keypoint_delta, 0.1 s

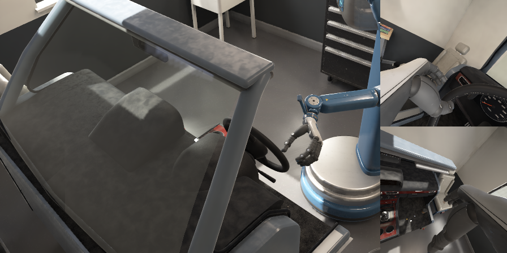R -50 741 2043, 0 100 0, -100 0 6, 136, tips 21 -15 175, 30 148 177, 6 149 178, -18 150 173, -40 147 146. L 266 1363 1301, -77 37 -52, -53 8 84, 68, tips 21 -22 177, 30 -111 178, 6 -111 178, -18 -112 172, -40 -115 155. Camera 2513, -9 66 75, 99 13 0

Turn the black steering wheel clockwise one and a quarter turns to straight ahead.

R501500501499500499499499499 L494502496503501497498501504t500496500i500503500m500503500r500503500l500502500
